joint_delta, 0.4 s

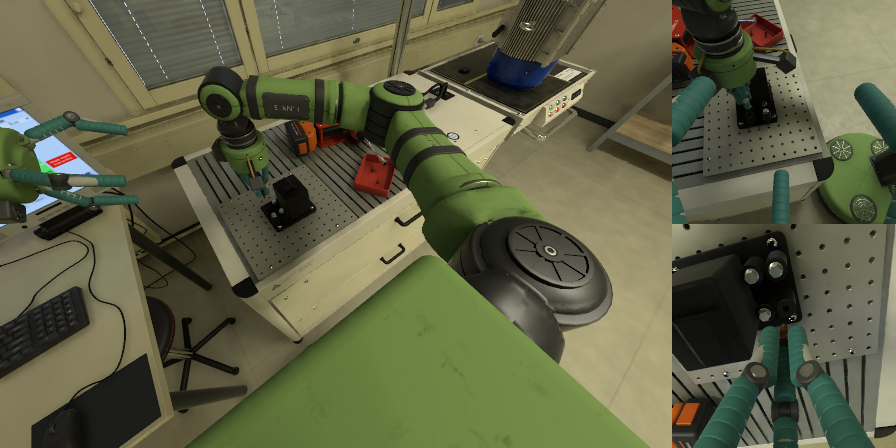R joints 86 30 -82 87 -94 96 -142, 524 -124 107, 1 0 -100, -32 95 0, 9. L joints 63 31 -30 93 -65 89 -15, 465 44 305, -17 -89 -43, -92 -2 39, 102. Torso joints 755. Camera 107 -42 521, 45 -34 -83, -60 -80 0

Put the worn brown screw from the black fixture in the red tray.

R534563515587481522701491
